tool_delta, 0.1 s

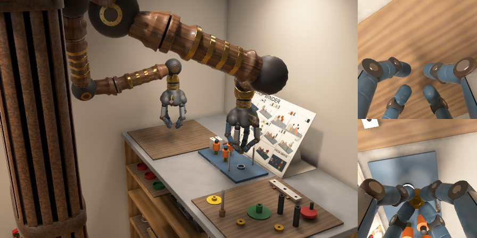R 249 694 1455, -1 100 -1, -88 0 47, 17, tips 0 -19 176, 18 0 176, -1 17 175, -18 -1 176. L -31 719 1786, 0 100 0, -75 0 -66, 33, tips 0 26 178, 27 0 179, 0 -26 178, -27 0 179. Base. Camera 826, 0 36 93, 100 1 0

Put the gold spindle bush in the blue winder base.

R467509522500498497485t500520488i471500480m501472481r530502479 L500500500t500500500i500500501m500500500r501500500 B500500500
